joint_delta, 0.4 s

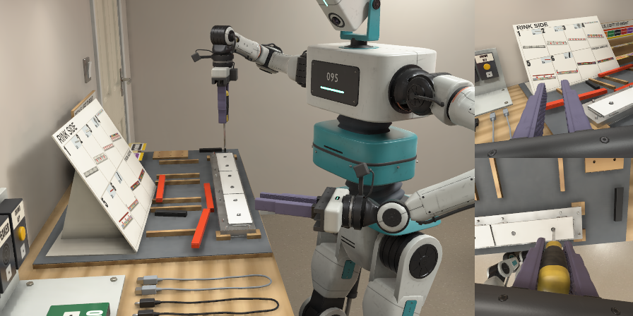R joints 96 99 -72 130 -75 108 68, 266 -412 167, 0 0 -100, -58 -81 0, 29. L joints 0 83 -36 119 -134 -27 16, 466 213 130, 69 -72 0, -72 -69 0, 24. Torso joints 399. Base. Camera 972 1128 531, -42 -86 -28, -90 44 -1

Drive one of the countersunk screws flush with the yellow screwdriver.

R491498514500506503139490 L500499499499499500500500 B500500500
